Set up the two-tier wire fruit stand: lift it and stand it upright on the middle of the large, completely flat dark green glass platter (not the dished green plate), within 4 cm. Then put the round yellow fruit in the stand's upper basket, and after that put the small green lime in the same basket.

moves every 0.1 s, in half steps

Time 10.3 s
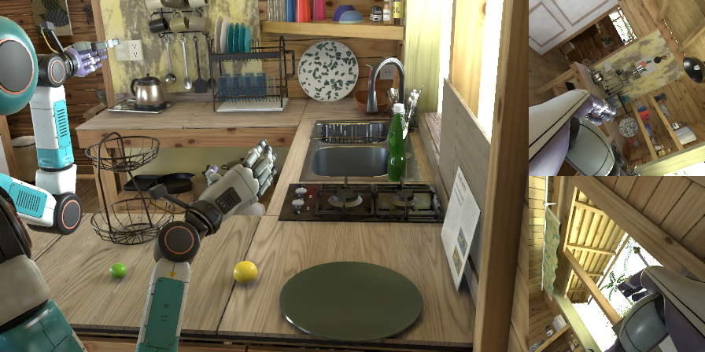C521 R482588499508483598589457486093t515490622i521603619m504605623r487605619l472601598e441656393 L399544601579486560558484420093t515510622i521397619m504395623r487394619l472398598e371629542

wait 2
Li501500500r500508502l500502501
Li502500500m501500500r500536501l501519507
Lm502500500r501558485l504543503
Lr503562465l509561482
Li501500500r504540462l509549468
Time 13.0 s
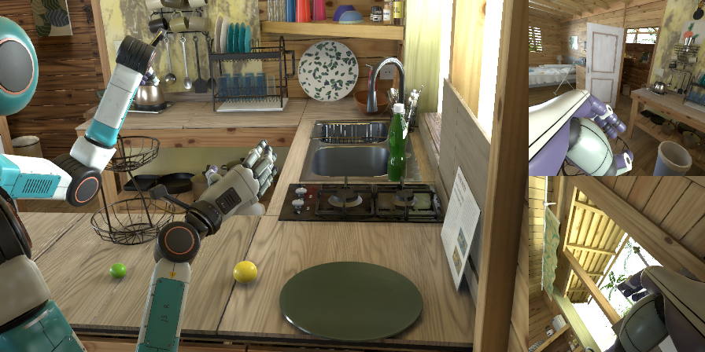C521 R482588499508483598589458486093t515490622i521603619m504605623r487605619l472601598e441656393 L418572616525567569583522448024t515473621i523434623m506434622r491469578l482468570e384612547

L478540523484486531500t500501501i500497501m500497501l500500501e526508484
L476540522486486533500i500498500e524508483
L475538520486486533500e522508484
L473538518484486531500e522508484
L471538521484486531500e522506484
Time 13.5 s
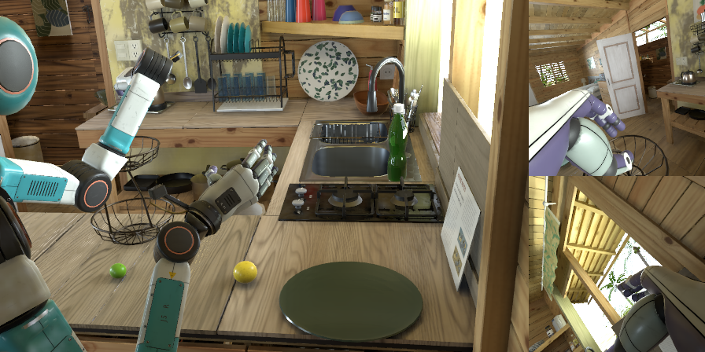C521 R482588499508483598589458486093t515490622i521603619m504605623r487605619l472601598e441656393 L411582621497579561580538454028t515474622i523431623m506431623r491469578l481468571e390615543

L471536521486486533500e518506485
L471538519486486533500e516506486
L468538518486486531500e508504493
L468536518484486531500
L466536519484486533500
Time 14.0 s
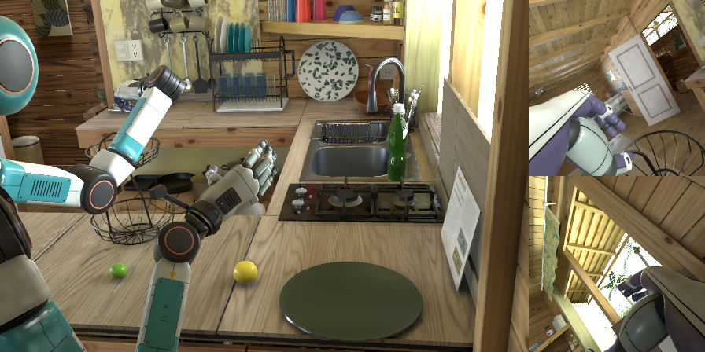C521 R482588499508483598589458486093t515490622i521603619m504605623r487605619l472601598e441656393 L402593626466582546572555457028t515474622i523431623m506431623r491469578l481468571e393615541

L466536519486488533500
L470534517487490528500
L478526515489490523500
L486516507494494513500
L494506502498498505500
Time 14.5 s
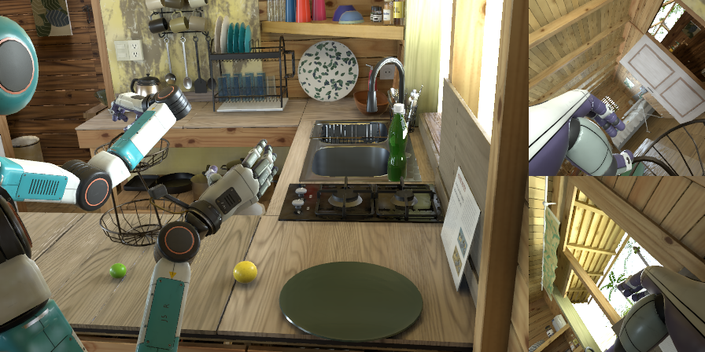C521 R482588499508483598589458486093t515490622i521603619m504605623r487605619l472601598e441656393 L393601631440574531560567457028t515474622i523431623m506431623r491469578l481468571e390614544

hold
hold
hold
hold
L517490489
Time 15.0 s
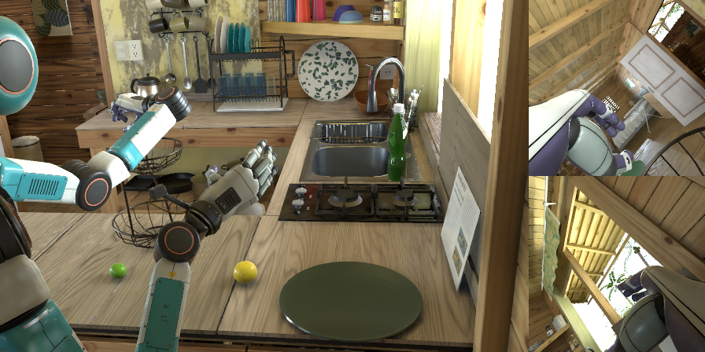C521 R482588499508483598589458486093t515490622i521603619m504605623r487605619l472601598e441656393 L393602631440573531560567457028t515474622i523431623m506431623r491469578l481468571e389614544

L537484480
L555486471
L565494468e552482474
L555504471e550488473
L541512479
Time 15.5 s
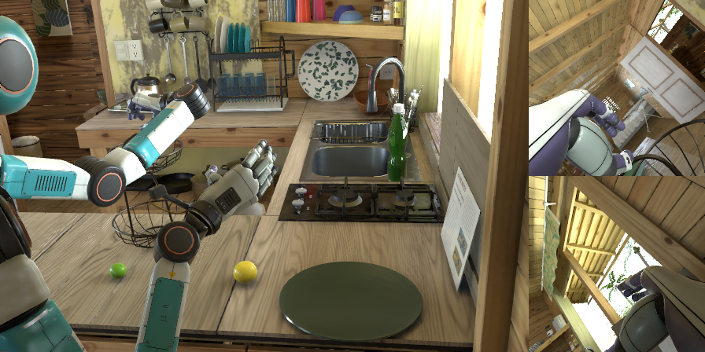C521 R482588499508483598589458486093t515490622i521603619m504605623r487605619l472601598e441656393 L406599624440573531560567457028t515474622i523431623m506431623r491469578l481468571e400610539

L519510489
R498498501 L505502496499498498500
hold
hold
L489518506500504500500
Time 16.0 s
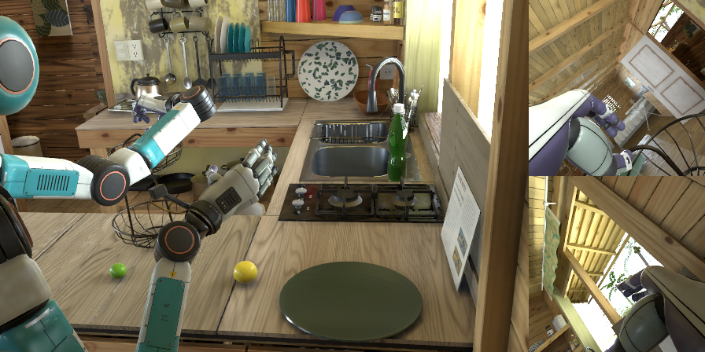C521 R482588499507483598589458486093t515490622i521603619m504605623r487605619l472601598e441656393 L410601623440574530561567457028t515474622i523431623m506431623r491469578l481468571e402610538

L478536510500506500500
L473540512501506497500
L478536515t500497500m500502500
L484530514t500494500i500504500m500505500
L486520509500502500500m500505500
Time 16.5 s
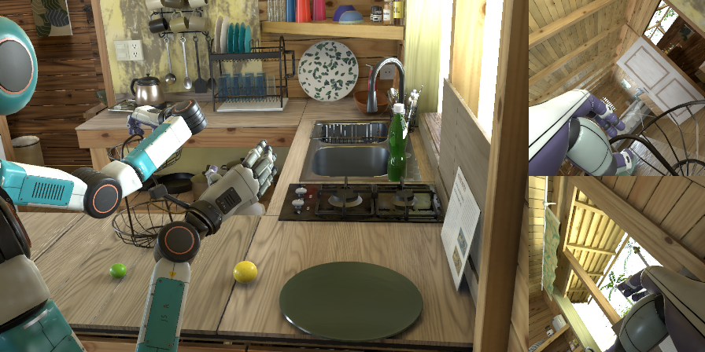C521 R482588499508483598589458486093t515490622i521603619m504605623r487605619l472601598e441656393 L404611626442574533560567455025t515472622i523431623m506433623r491469578l481468571e396617538

L489510504t500495500i500504500m500505500
Lt500495500i500504500m500505500
Lt500495500i500504500m500505500
Li500505500m500506500
Lt499496500i500505499m500506500
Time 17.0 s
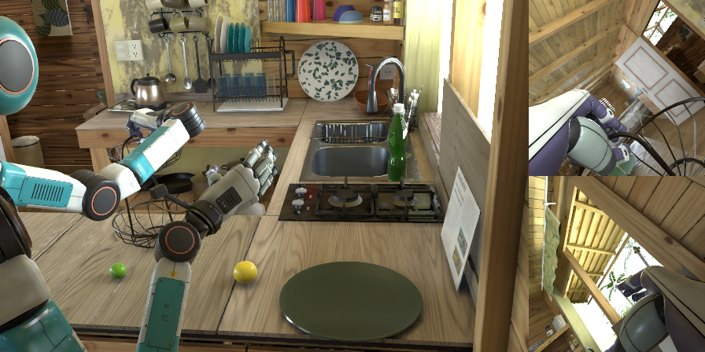C521 R482588499508483598589458486093t515490622i521603619m504605623r487605619l472601598e441656393 L403612627442574533559567455010t516464622i523438623m506441623r491469578l481468571e395618538

Lt499495500i500505499m500506500
Lt500495500m500506500
L499498498t500495500
Lt500496500i500504499
hold
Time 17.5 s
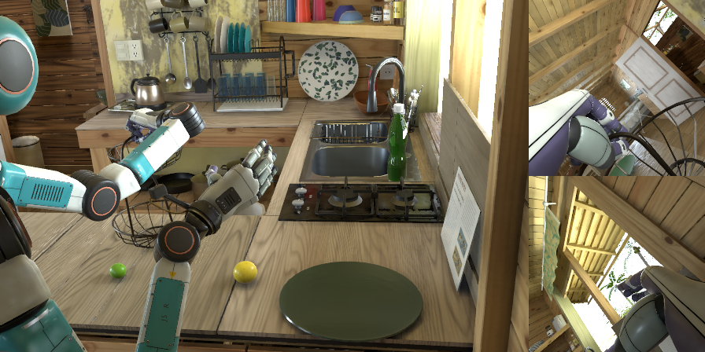C521 R482588499508483598589458486093t515490622i521603619m504605623r487605619l472601598e441656393 L403612627442574534559567455000t515458623i524443622m506448623r491469578l481468571e395618538

Lt500497499i500501500m500503499
Lt501490495i499503499m499506497r500501498l501500498
L501498502t502482491i498507498m499510495r500501496l502501496
L506494511t501491496i499504499m499506497r500501496l503500496
L515486522t500499499i500501500m500503499r500501496l502500496
L519474529t501491496i499504499m499507497r500501496l501501496
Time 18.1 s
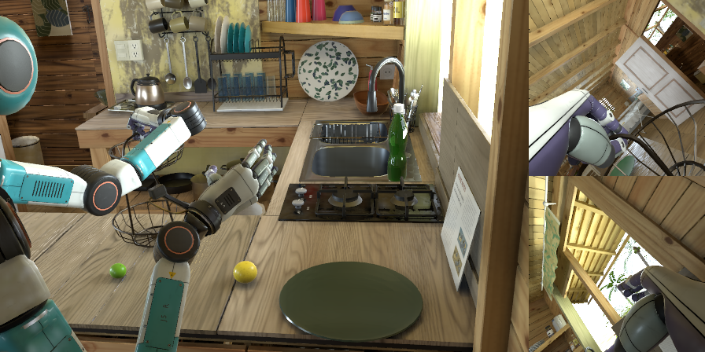C521 R482588499508483598589458486093t515490622i521603619m504605623r487605619l472601598e441656393 L404611629442574533559567455000t516455621i523445621m506449623r492470575l483468566e397614539

L517464530t502482491i498508497m499511494r500501496l501501496
L513460523t502478489i498509497m499511494r500501496l501501496
L507464512t502477488m499510494r500501496l501500496
L503474503r500501496
L502486499i499508497r500501496l500500498
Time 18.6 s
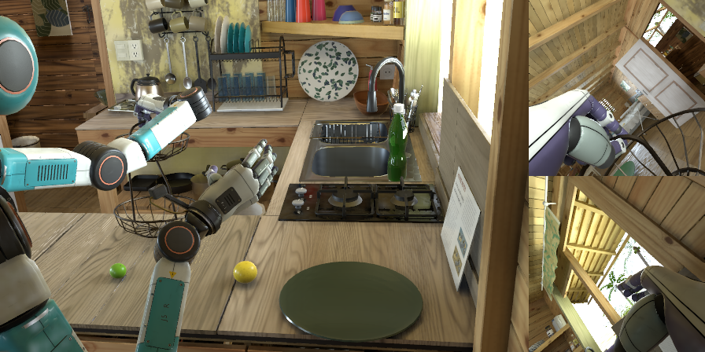C521 R482588499508483598589458486093t515490622i521603619m504605623r487605619l472601598e441656393 L407603634442574533559567455000t516455621i523447621m504453621r492471569l484470560e401602542

Lr500500496l500500498
Lr500500496
Li498509497
Lm501506497r500500497
L499494496l501499500
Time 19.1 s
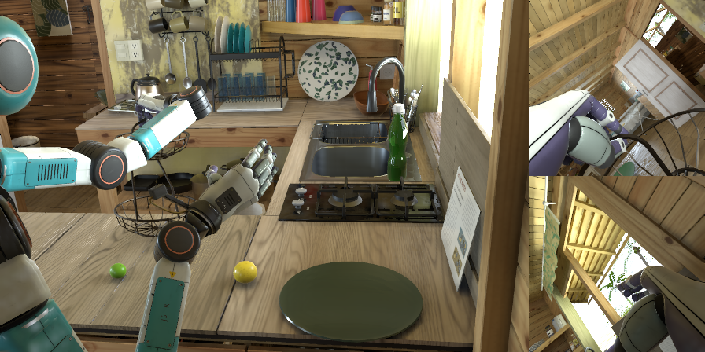C521 R482588499508483598589458486093t515490622i521603619m504605623r487605619l472601598e441656393 L408603635442574533559567455000t516455621i524447621m504454620r492472565l483470557e401602542

Lm501507497
hold
Lt502478489i497510496m501507496r500499498
Li497509496m498507496
Lm498506497
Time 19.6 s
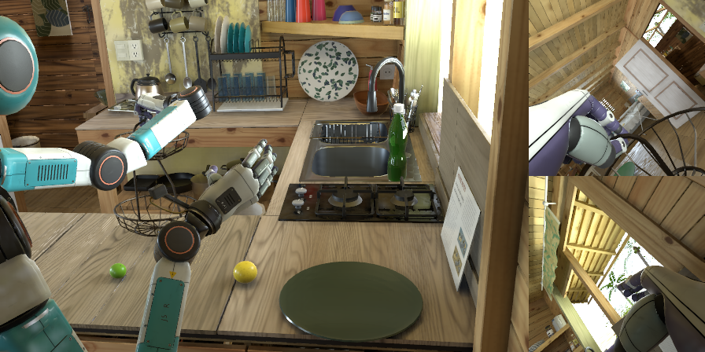C521 R482588499508483598589458486093t515490622i521603619m504605623r487605619l472601598e441656393 L407603634442574533559567455000t517455621i524447621m506455621r492471564l483469556e401602542

L503492497t501477488
L508488497
L514482497500504500500i498511496m501507496
L522478496500508500500
L532478495502512499500i498510496m501508495
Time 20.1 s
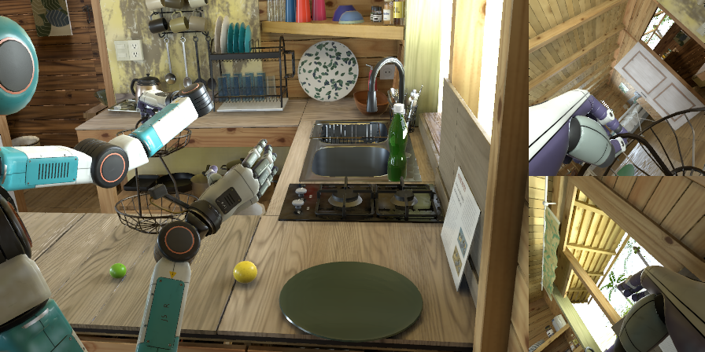C521 R482588499508483598589458486093t515490622i521603619m504605623r487605619l472601598e441656393 L410601634442574534558567453000t516454621i523446621m504455621r492471564l483469556e402601542

L541482496501516497500t501479489m500507496
L551488494500520500500m500506497
L559492493500522500500m499505497
L569496492500526500500
L575496490502530499500m500506497
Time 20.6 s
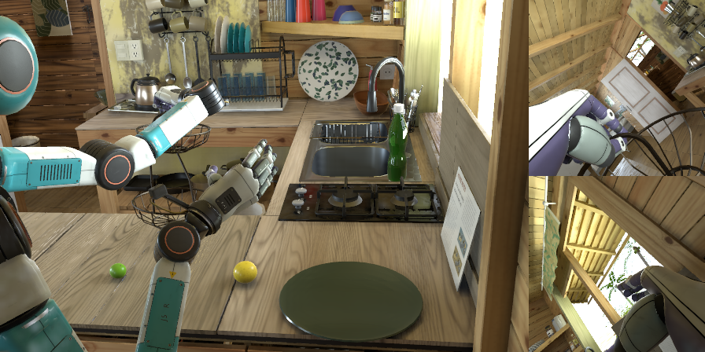C521 R482588499508483598589458486093t515490622i521603619m504605623r487605619l472601598e441656393 L426599634451574545548567443000t516453621i524446621m504456621r492471564l483469556e406601538

L583496487501532497500m501507496
L590496484499536498500m501507496
L593494481500538500500t500479489m499505497
L592496477500538500500
L589496476501538497500
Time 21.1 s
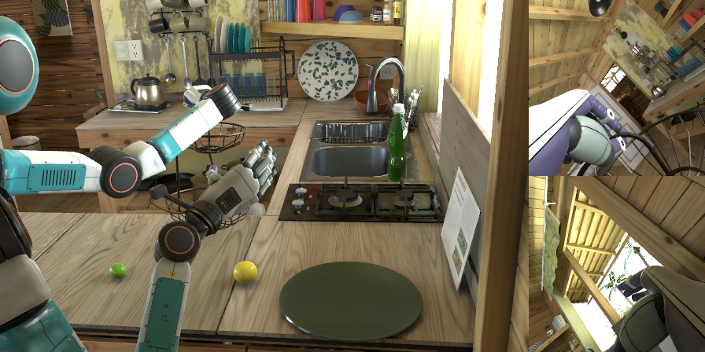C521 R482588499508483598589458486093t515490622i521603619m504605623r487605619l472601598e441656393 L451599630468574559527566430000t516453621i524446621m504456621r492471564l483469556e412603532

L588496472501540497500m501506496
L585494469500540500500
L582494468500540500500m501507496
L579496465501538497500m501506496
L577496461501538497500t500480489m500505497
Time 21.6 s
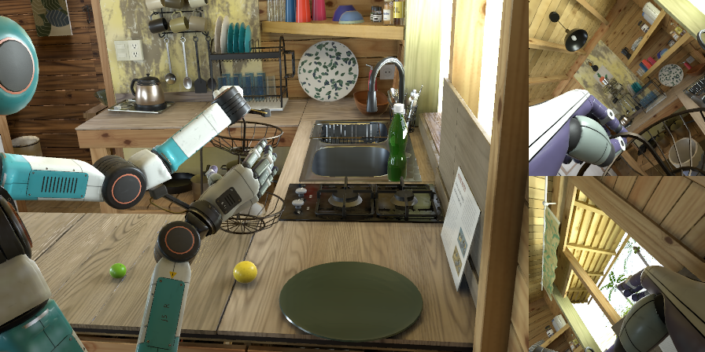C521 R482588499508483598589458486093t515490622i521603619m504605623r487605619l472601598e441656393 L475599623492574567500567426000t516453621i524446621m505456620r492471564l483469556e414607527

L574494458500540500500
L571494455500540500500m500504497
L569496451501538497500m499502499e493516498
L566494448501538497500e481510518
L562496448499538498500m499503499e475506526
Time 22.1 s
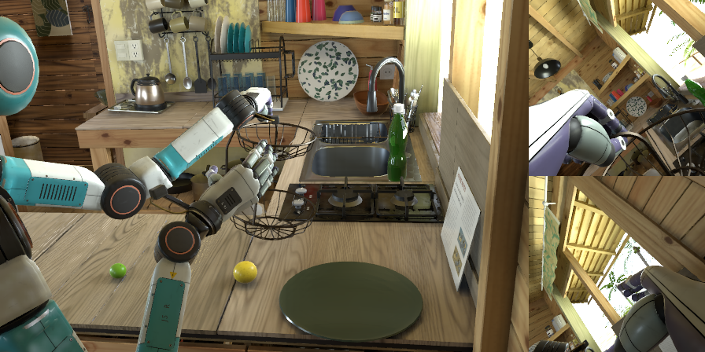C521 R482588499508483598589458486093t515490622i521603619m504605623r487605619l472601598e441656393 L496598610517574566474567431000t517453621i524446621m506455621r492471564l483469556e414611525

L560496444500540500500m499504498e476500528
L559498440500540500500e485502516
L558494436499540498500t499480489e495504504
L554496433499540498500m500505497
L552494432500540500500
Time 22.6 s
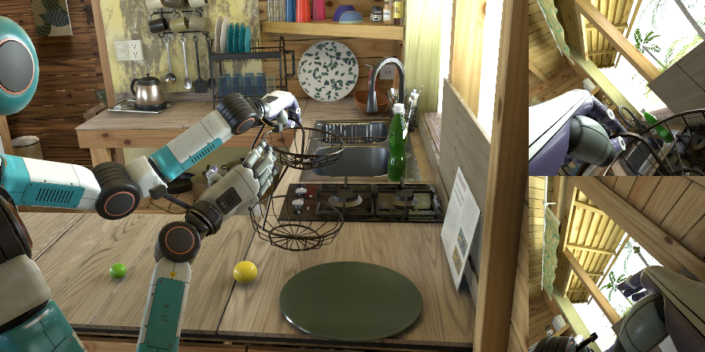C521 R482588499508483598589458486093t515490622i521603619m504605623r487605619l472601598e441656393 L514599593540573555451568445000t516453621i524446621m506456621r492471564l483469556e411612528

L549496429500538500500m499504498
L547494425499538498500t497480489m499502499
L545494420499540498500
L543494418499540498500t499480489m500504497
L540494417500540500500m500504497
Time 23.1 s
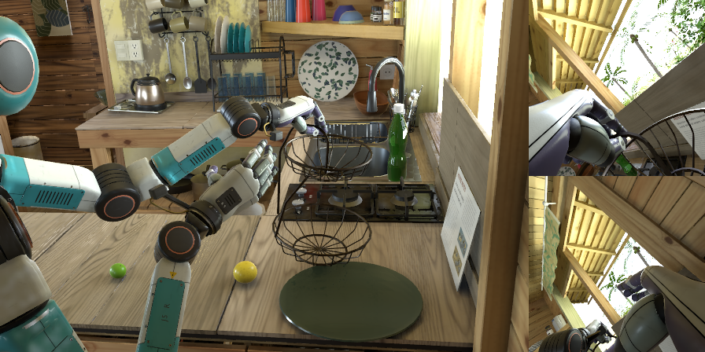C521 R482588499508483598589458486093t515490622i521603619m504605623r487605619l472601598e441656393 L527599574556573540436568465000t516453621i524446621m506455621r492471564l483469556e411613527

L537494416500538500500m499504498
L536494417500536500500t501480489m499503498
L532496418500536500500
L526494425500532500500m499504498e505478509
L521494435498528501500t501480489m499503499
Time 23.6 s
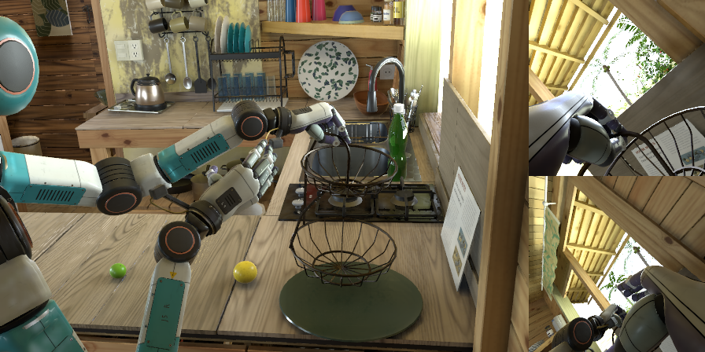C521 R482588499508483598589458486093t515490622i521603619m504605623r487605619l472601598e441656393 L538599549566573518428568491000t517453621i524446621m506455621r492471564l483469556e413609528

L517496443498524501500
L515496448499522498500t501480489m500504497
L512500457500518500500
L509502467500514500500m499504498
L504502475500510500500t501480489m499503499
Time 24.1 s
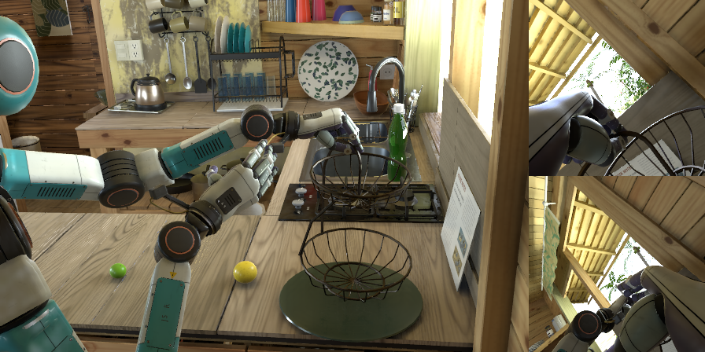C521 R482588499508483598589458486093t515490622i521603619m504605623r487605619l472601598e441656393 L543599536569573506427568504000t517453621i524446621m506456620r492471564l483469556e415605527

L502504482t500480489
L500500489498504501500t501480489m500504498
Lm499503498
hold
Lt501480489m499503498
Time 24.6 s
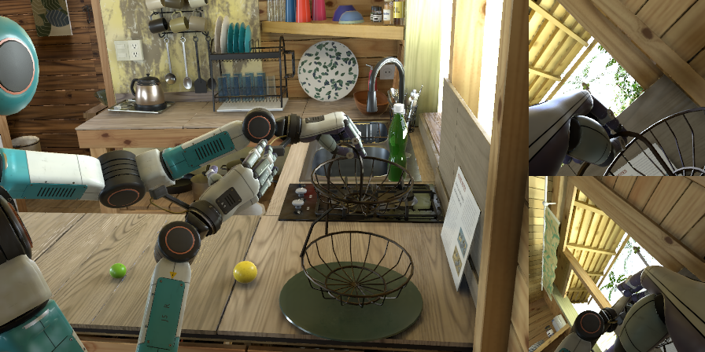C521 R482588499508483598589458486093t515490622i521603619m504605623r487605619l472601598e441656393 L543601533568573503427568506000t517452620i524446621m505456621r492471564l483469556e416605527

Lt501480489m500504498
hold
Lm500503498
hold
Lm500503498
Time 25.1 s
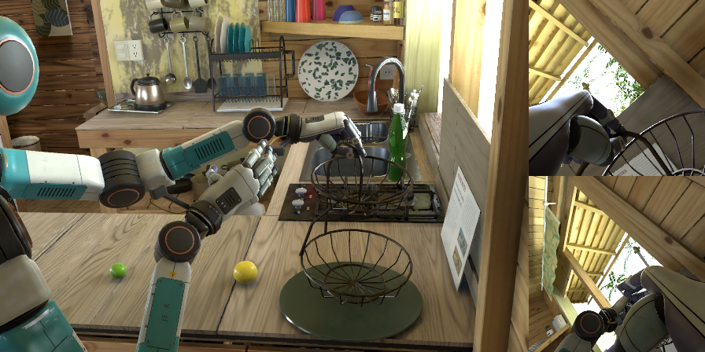C521 R482588499508483598589458486093t515490622i521603619m504605623r487605619l472601598e441656393 L543601533568573503427568506000t517452620i524446621m506456620r492471564l483469556e416605527

Lm500502499
hold
Lt501480489
L496498499
L492508501
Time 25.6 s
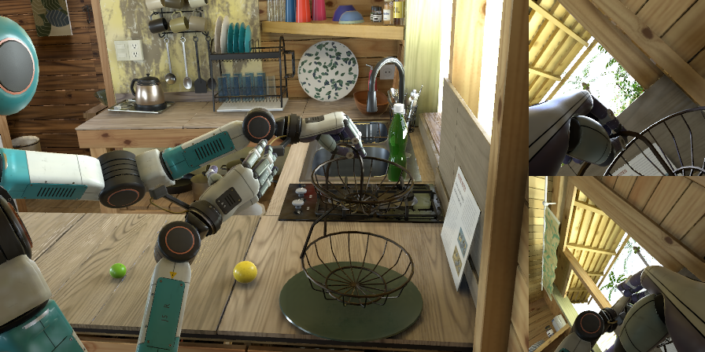C521 R482588499508483598589458486093t515490622i521603619m504605623r487605619l472601598e441656393 L543601533568573503427568506000t518452620i524446621m506456621r492471564l483469556e415606527

L486520503
L484528510i497511496m499502499
L483532517
L486524524
L489514528
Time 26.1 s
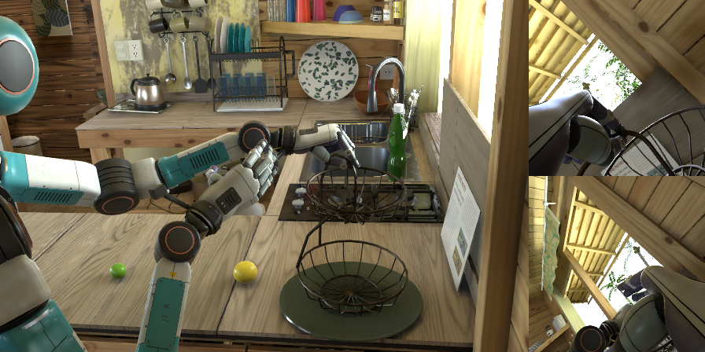C521 R482588499508483598589458486093t515490622i521603619m504605623r487605619l472601598e441656393 L540608537569573503427568506000t517451620i524445621m506456621r492471564l483469556e412610528

L491514527m500503499
L496514523t501486493i498510497m500502499
L498510518t500495498i499503499m500501500r500500499l500500501
L497506514t500501500i499500500m500500499r500500499l500500499
L497506510i499500500m500499500r499500500l501500500
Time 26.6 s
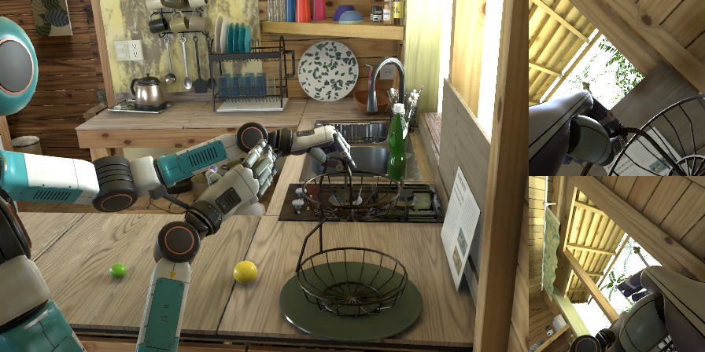C521 R482588499508483598589458486093t515490622i521603619m504605623r487605619l472601598e441656393 L539611542569573503427568506000t517452620i524444622m506456621r493471564l483469556e410609530

L497502503t500501500i500499500m500498500r499500500l501500500
Lt499501500m500497500r500500501l500500501
Lt499503500i500498500m500496500r501500500
Lt498509501i500494501m501489502r500500503l500500502
Lt498514502i500487501m501483503r499499507l500501506
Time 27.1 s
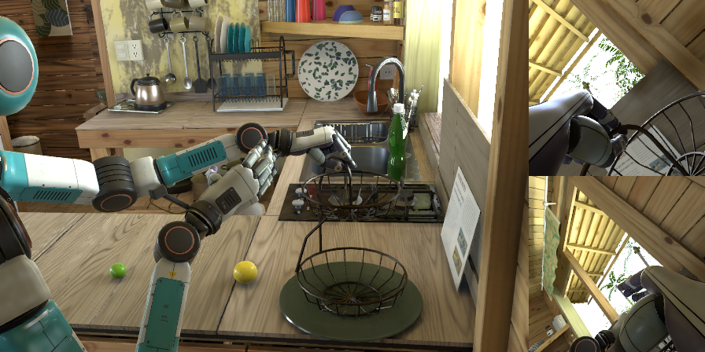C521 R482588499508483598589458486093t515490622i521603619m504605623r487605619l472601598e441656393 L538611543568573503427568506000t518454620i524440622m506453620r493471565l483469557e410609530

Lt497518502i500487501m501485502r499499505l500500510
Lt498514501m500485501l500500506
Lt499509500i499498499r500499503l499499507
Li499501500r500499503l500499506
Li500503500
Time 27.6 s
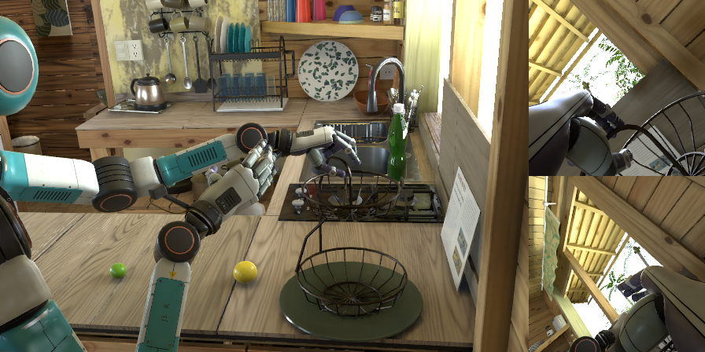C521 R482588499508483598589458486093t515490622i521603619m504605623r487605619l472601598e441656393 L538611543568573503427568506027t515472622i524428623m506432622r492470573l482469566e410609530

Li500503500r499499503
Ri501500500r500493502l500498501 Lr499500502l500499502
Ri502500500m501500500r500464501l501481507 Lr500500502l500499502
Rm502500500r501442485l504457503 Lr500500501
Rm502500500r503438464l509439482
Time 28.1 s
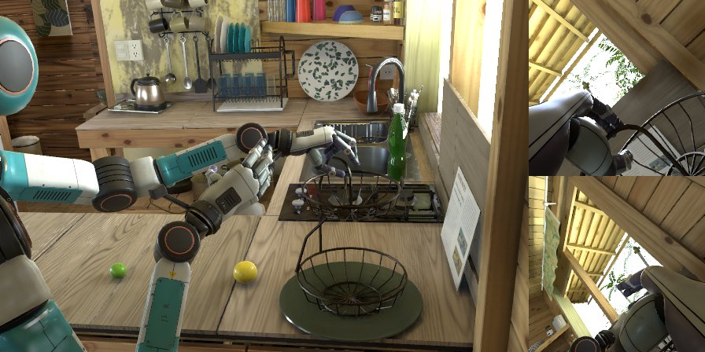C521 R482588499508483598589458486093t515490622i523603619m504605623r487584623l472591603e441656393 L538611543568573503427568506027t515473622i524431623m506431623r491469578l481468570e410609530

Ri501500500r504460461l509451468
Rr503483471l507473470
Rr501497489l503492483
Rr500499495
R498512507496500499500t500504500i500497501m500496500r500499497l501499497 L485486499
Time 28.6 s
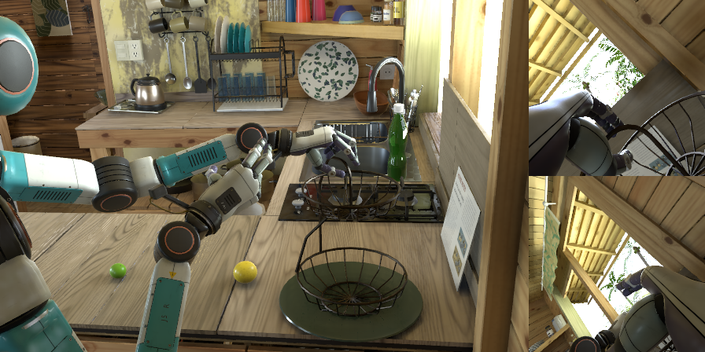C521 R482588499508483598589458486093t515490622i524603619m506605623r491532581l481533573e441656393 L538611543568573503427568506027t515473622i524431623m506431623r491469578l481468570e410609530

R495534521488500502500t500507500i500494502m500493500 L463466499
R491556535480502503500t500510500i500491503m500490500 L437454502500498500500
R490570544475502503500t500511500i500492502m500489500e504498505 L414450504500496500500
R490578548474502503500t500504500i500497501m500495500e508498505 L400458507500494500500
R490580548472502506500t500505500i500496501m500495500 L395466509500494500500
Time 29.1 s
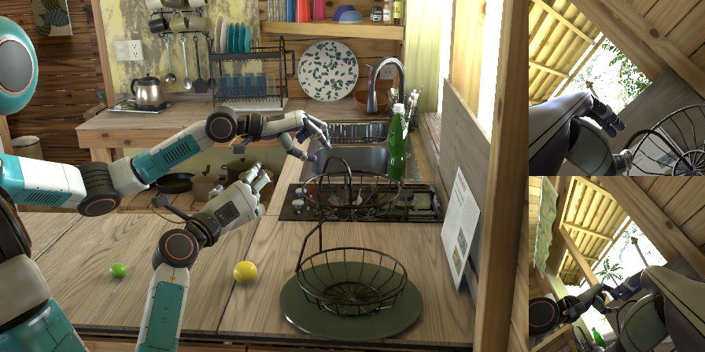C521 R480605509509502600590458492076t515502622i524594622m506593623r491531579l481532571e441656394 L520600544569573505427568504027t515473622i524431623m506431623r491469578l481468570e396616539

R490582548470502507500t500501500i500497501m501500500 L392476507500494500500
R490580548472500504500t500507500i500493501m500496500r500500498l501500499 L391480510500492500500
R490580548472500504500t500499500i500499500m500499500r500500499l501500500e509496524 L391484510498492501500
R493580550472502504500t500504500i500498500m500497500e509494531 L391488510498492501500
R491580550472502504500t500499500i500502500m500501500e505496537 L392492512501492502500
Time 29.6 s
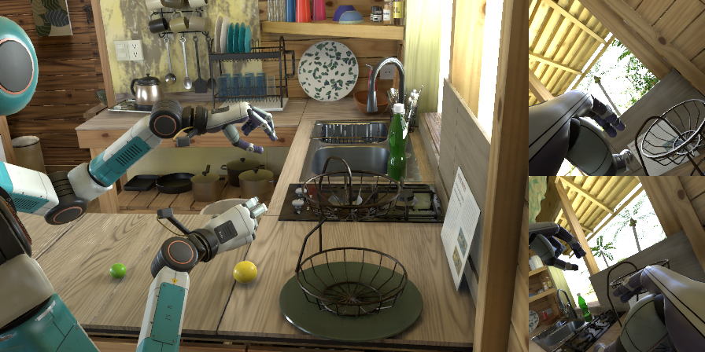C521 R478628522510528595592461502070t515505622i524589623m506590623r491531578l482532570e442656401 L491595547568572511428569498027t515473622i524431623m506431623r491469578l481468570e372622546

R491580550472502504500e502496540 L390492513501492502500
R491580550470502507500m500501500 L392494512500492500500
R493578550470502507500t500499500 L394496513498492501500
R491580552472500504500 L407496513499494503500
R491580552472500504500e499488556 L427498510501496502500
